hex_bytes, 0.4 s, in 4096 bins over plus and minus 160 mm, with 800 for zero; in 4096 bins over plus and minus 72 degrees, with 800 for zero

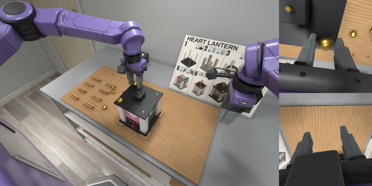R 272 389 264, 0 100 0, -39 0 -92, 56. L -38 404 446, 0 100 -1, -82 0 57, 36. Base. Camera 580, -4 73 69, 100 5 0

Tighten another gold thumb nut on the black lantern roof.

80080080080080080066D7FF7FB8037FE7FB3BD9CC800800800
